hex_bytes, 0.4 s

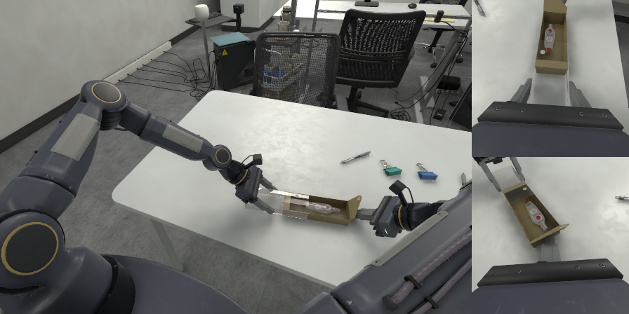R 318 638 413, -57 64 51, 67 0 75, 0. L 80 635 471, 71 68 -17, -23 0 -97, 70. Camera 659, -4 69 73, 100 5 0

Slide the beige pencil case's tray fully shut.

9D4673A328107FF7F2FF98008008008008008006F1
